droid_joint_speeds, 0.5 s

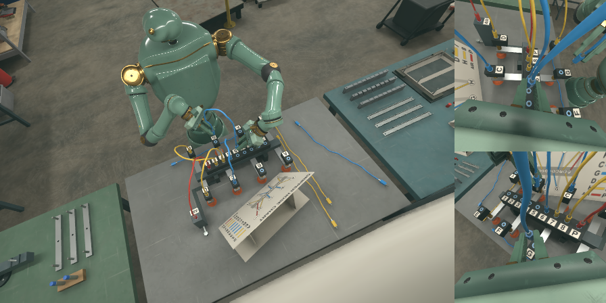R joints 51 15 -44 130 79 -122 68, 440 3 228, 51 50 -70, 70 -71 0, 15. L joints 88 28 -73 63 148 -96 -39, 576 89 228, -13 -70 -71, -98 18 0, 15. Torso joints 347. Base. Camera 1064 -49 1087, -49 8 -87, 38 92 -13

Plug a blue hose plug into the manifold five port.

[-0.33, 0.08, -0.05, 0.01, -0.44, 0.39, -0.37, 1.00, -0.20, -0.05, -0.02, -0.10, -0.03, 0.07, -0.30, 1.00, 0.001, 0.000, 0.000, 0.000]
